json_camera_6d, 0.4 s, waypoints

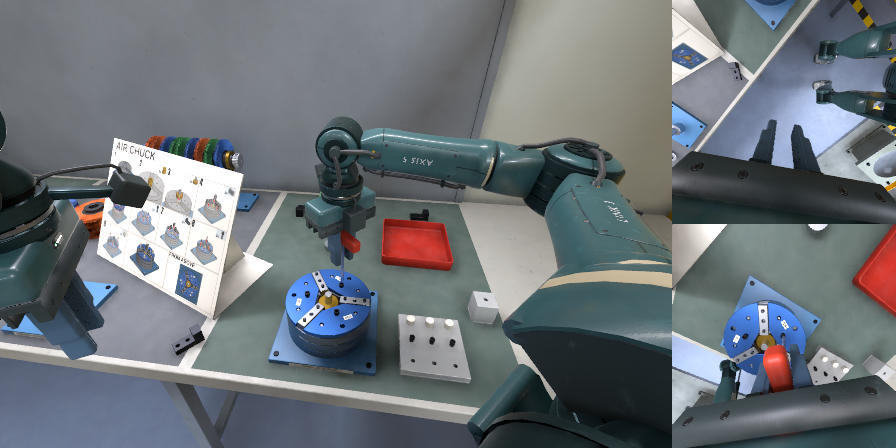R 11 56 556, 2 83 56, 81 -34 47, 17. L -248 106 301, 0 82 57, 37 53 -76, 22. Base. Head -37 34. Camera 517, 0 -82 -57
{"right": {"position": [0.011, 0.056, 0.556], "rotation": [-0.584, -0.444, 0.680, 0.812, -0.342, 0.474], "gripper": 0.017}, "left": {"position": [-0.248, 0.106, 0.301], "rotation": [0.929, -0.208, 0.305, 0.369, 0.529, -0.765], "gripper": 0.022}, "base": [0.000, 0.000, 0.000], "head": [-0.648, 0.602]}

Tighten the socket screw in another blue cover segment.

{"right": {"position": [0.011, 0.056, 0.556], "rotation": [-0.997, -0.031, 0.070, 0.075, -0.573, 0.816], "gripper": 0.000}, "left": {"position": [-0.248, 0.106, 0.301], "rotation": [0.930, -0.200, 0.310, 0.369, 0.529, -0.764], "gripper": 0.022}, "base": [0.000, 0.000, -0.001], "head": [-0.640, 0.602]}
